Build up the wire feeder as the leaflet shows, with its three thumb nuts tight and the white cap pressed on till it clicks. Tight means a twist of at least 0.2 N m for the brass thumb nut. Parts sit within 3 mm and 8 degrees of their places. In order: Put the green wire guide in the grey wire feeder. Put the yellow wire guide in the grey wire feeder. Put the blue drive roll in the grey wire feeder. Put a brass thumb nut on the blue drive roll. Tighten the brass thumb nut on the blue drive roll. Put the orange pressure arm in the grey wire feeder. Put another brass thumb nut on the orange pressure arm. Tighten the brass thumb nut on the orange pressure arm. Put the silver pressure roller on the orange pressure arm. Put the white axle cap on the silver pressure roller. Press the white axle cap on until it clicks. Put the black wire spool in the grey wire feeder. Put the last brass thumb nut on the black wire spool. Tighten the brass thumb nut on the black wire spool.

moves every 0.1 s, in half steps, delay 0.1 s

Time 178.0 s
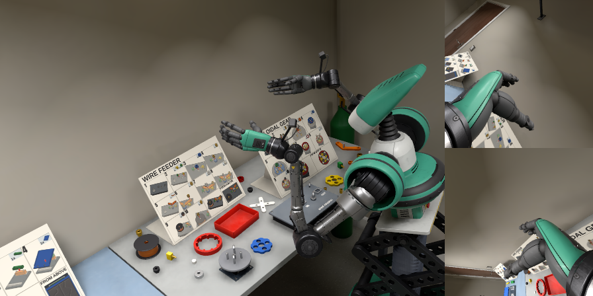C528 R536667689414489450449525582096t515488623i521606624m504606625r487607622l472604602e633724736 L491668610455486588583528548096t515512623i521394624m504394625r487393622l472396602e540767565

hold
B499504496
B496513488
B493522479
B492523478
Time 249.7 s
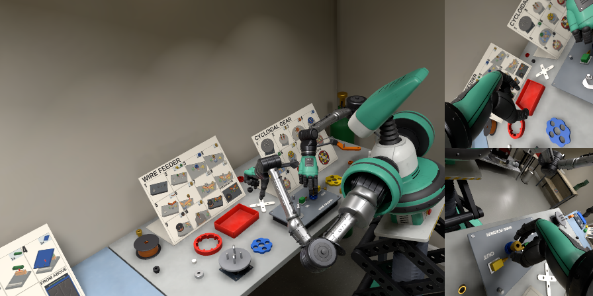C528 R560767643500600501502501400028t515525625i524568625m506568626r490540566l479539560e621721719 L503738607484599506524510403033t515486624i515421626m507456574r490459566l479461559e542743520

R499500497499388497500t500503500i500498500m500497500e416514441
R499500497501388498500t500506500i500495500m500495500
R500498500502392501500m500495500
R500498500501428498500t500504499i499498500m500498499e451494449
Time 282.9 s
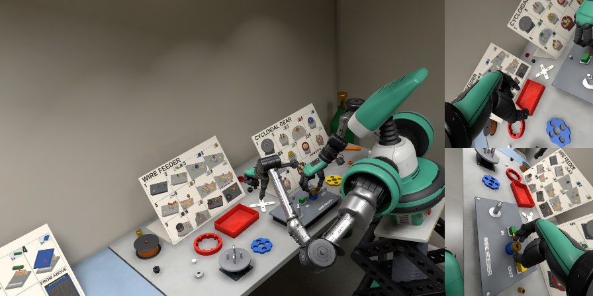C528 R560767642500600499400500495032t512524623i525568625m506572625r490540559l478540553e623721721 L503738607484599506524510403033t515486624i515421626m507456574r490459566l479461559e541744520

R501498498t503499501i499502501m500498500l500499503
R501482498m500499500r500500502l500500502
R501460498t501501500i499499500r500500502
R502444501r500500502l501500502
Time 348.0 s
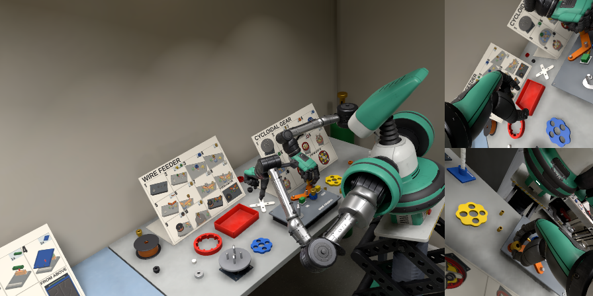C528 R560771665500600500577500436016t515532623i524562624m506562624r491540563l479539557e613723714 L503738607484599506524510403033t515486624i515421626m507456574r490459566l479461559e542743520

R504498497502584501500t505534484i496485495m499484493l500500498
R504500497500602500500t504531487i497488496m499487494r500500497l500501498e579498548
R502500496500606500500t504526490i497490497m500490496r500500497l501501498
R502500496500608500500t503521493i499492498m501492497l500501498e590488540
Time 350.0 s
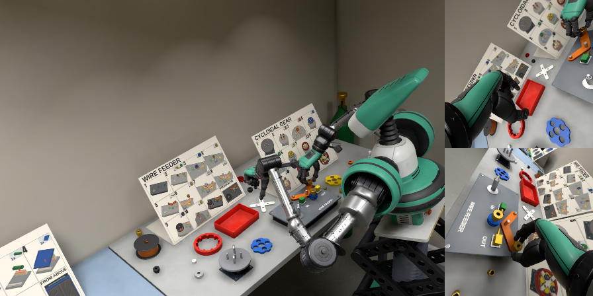C528 R561771665501600500414501448026t514526624i524566625m506567625r490541556l478542551e647717729 L503738607484599506524510403033t515486624i515421626m507456574r490459566l479461559e542743520

R498500499498404499500t501499500i500501501m500501500l500499503
R497500501498398499500i500502501r500499507l500499503
R500500500498394499500t501500500l501497503
R501500498500394500500r500500504l501498504e418516475
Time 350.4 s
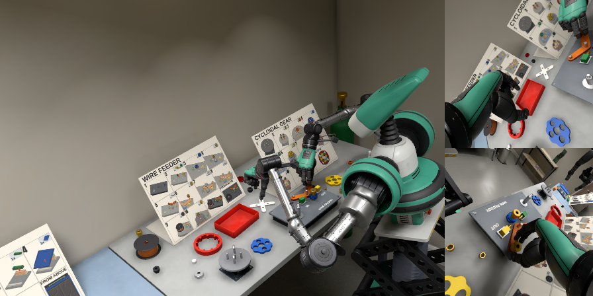C528 R560772665500600500468500405028t514525624i524568625m506568625r490540562l478541554e637724726 L503738607484599506524510403033t515486624i515421626m507456574r490459566l479461559e542743520

R501498498500394500500
R500498500501394498500t500501500i500498500m500499500r500500502l500501503e411502459
R500498500501394498500t500505500i500495500m500496500
R500500500501396498500i500494500e418494449
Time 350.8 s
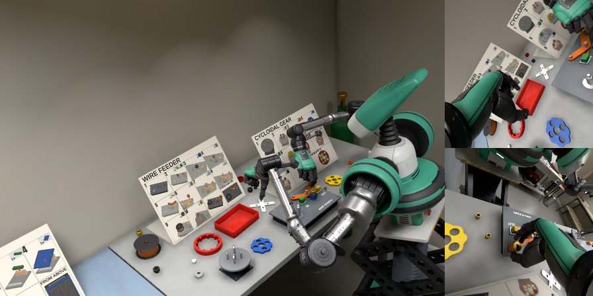C528 R560771665500600500543500410027t515526624i524567626m506568625r490540566l479539559e620725719 L503738607484599506524510403033t515486624i515421626m507456574r490459566l479461559e542743520

R501500498501424498500t500505500i500494500m500495500
R500498500504464497500t500499500m500495500
Rt500504499m500499500
Rt502520494i498490496m499494497r500501498l500500499
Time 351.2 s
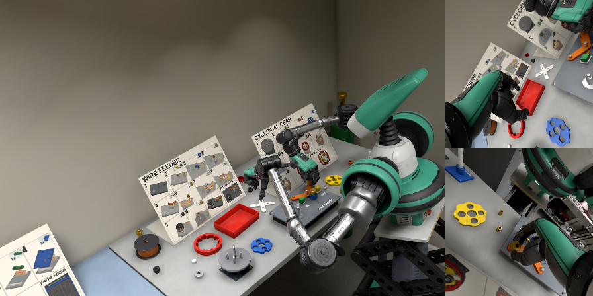C528 R560771665501600500577499436021t515527625i524563626m507562625r490540566l479539559e612724713 L503738607484599506524510403033t515486624i515421626m507456574r490459566l479461559e542743520

Rt504534486i497483493m499487493r500500497l500500497
R500500500500500500500t506541480i497479491m499483491l501500497
Rt506539481r500500497
R503498499i496478491m499483492r500500497l501501498
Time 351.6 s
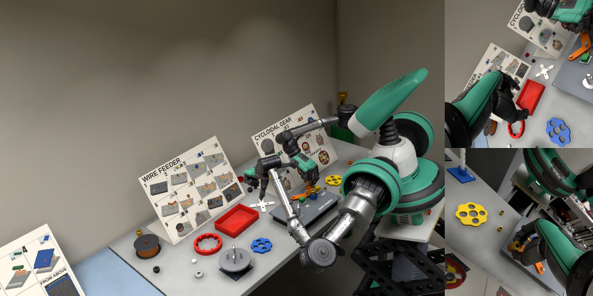C528 R560772665501600500577500436015t514531624i525561625m506561624r490540563l479539557e612724713 L503738607484599506524510403033t515486624i515421626m507456574r490459566l479461559e542743520

R503498499500502500500t506536483i494480492r500500497l500500498
R503498499500530500500t506534484i494482493m500485493r500500497l500500498
R503498499500570500500t506531486i495484493m501487494r500500497l500500498e548502535
R503498499500594500500t505528489i496484494m502489495l500501498
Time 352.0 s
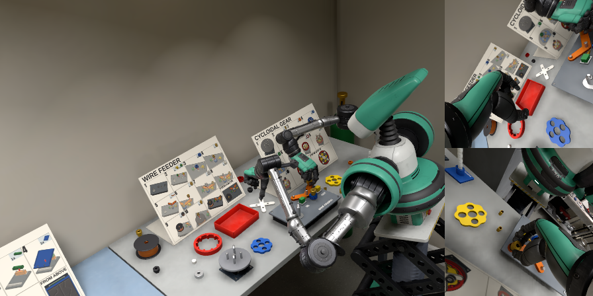C528 R560772665501600501567500426014t514532624i525561626m504560624r491540560l479540554e617725717 L503738607484599506524510403033t515486624i515421626m507456574r490459566l479461559e542743520

R503498499500602500500t505525490i496485494m501490495r500501498l500501498
R503498499499604502500t505523491i496486495m501491496l500501498e586494542
R503500499499604502500t505522492i497487495m500492496
R501498498499604502500i497486495m500491496r499501499l500501499
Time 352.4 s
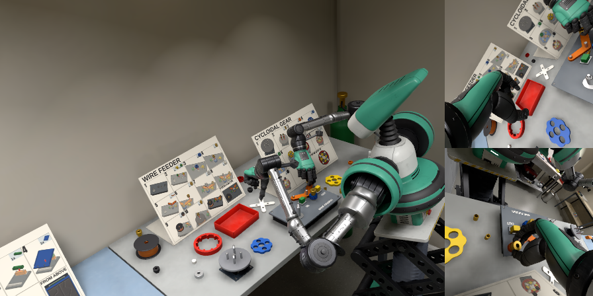C528 R560772665501600501500501400015t514531624i525561625m505561625r491541557l478541552e633724725 L503738607484599506524510403033t515486624i515421626m507456574r490459566l479461559e542743520

R502498496499602502500t505525491i496485495m500490496e576474522
R502498496497574501500t505527490i496484494m500489495r499501499
R502498496497534501500t505528489r500502499
Rt507527490i497485494
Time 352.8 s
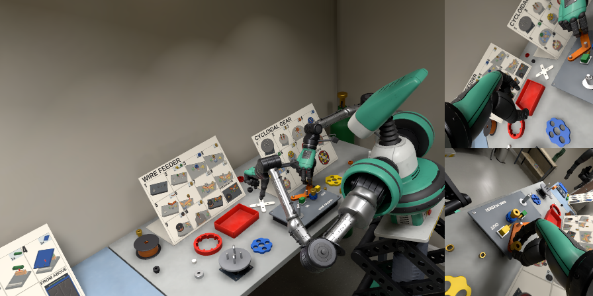C528 R560772665501600500444500417015t512531624i524561625m505561625r490542556l478542551e644720729 L503738607484599506524510403033t515486624i515421626m507456574r490459566l479461559e541743520

hold
hold
R499498497502536501500
R499498497502574501500
